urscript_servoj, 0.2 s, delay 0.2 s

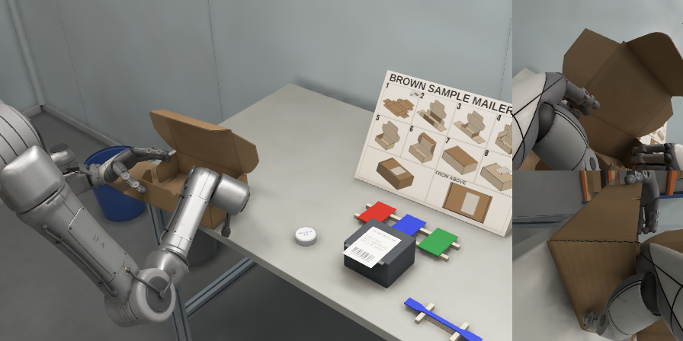R joints 12 23 -22 99 57 -49 -97, 634 -148 831, 73 13 -67, -15 99 2, 8, tips 17 39 134, 23 62 134, 6 65 134, -11 66 131. L joints -5 11 -11 98 108 -29 -27, 543 66 879, 27 -95 -14, -92 -21 -34, 101, tips 9 8 134, 25 -110 136, 7 -110 135, -11 -111 131. Torso joints 832. Base. Camera -249 -1177 1846, 56 60 -57, 69 -72 -8
servoj([0.2063, 0.4030, -0.3856, 1.7357, 0.9892, -0.8570, -1.6848]) # right
rq_move(235) # right
set_thumb([0.017, 0.039, 0.134]) # right
set_index([0.023, 0.062, 0.134]) # right
set_middle([0.006, 0.065, 0.134]) # right
set_ring([-0.011, 0.066, 0.131]) # right
servoj([-0.0826, 0.1921, -0.1901, 1.7136, 1.8840, -0.5054, -0.4703]) # left
rq_move(6) # left
set_thumb([0.009, 0.008, 0.134]) # left
set_index([0.025, -0.110, 0.136]) # left
set_middle([0.007, -0.110, 0.135]) # left
set_ring([-0.011, -0.111, 0.131]) # left
set_torso([0.832])
set_base([0.000, 0.000, 0.0000])

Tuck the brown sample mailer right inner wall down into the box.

servoj([0.1961, 0.4003, -0.3872, 1.7299, 0.9974, -0.8256, -1.7239]) # right
rq_move(249) # right
set_thumb([0.017, 0.043, 0.132]) # right
set_index([0.023, 0.059, 0.133]) # right
set_middle([0.006, 0.066, 0.134]) # right
set_ring([-0.011, 0.067, 0.131]) # right
servoj([-0.0807, 0.2027, -0.2059, 1.7073, 1.8741, -0.4864, -0.4278]) # left
rq_move(5) # left
set_middle([0.006, -0.109, 0.135]) # left
set_ring([-0.021, -0.104, 0.133]) # left
set_base([0.000, 0.000, 0.0001])
